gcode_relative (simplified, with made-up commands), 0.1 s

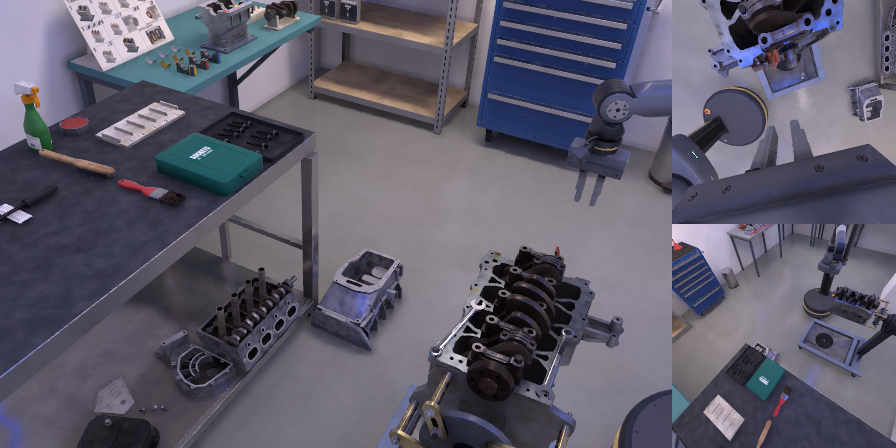R 558 178 1083, 0 0 -100, 100 -5 0, 21. Base. Camera 499 1462 1864, 37 -72 -60, -88 -47 2

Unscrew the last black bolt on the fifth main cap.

G91 G1 X-0.3 Y0.5 Z0.1
M100 (base) 1.3 26.2 0.0
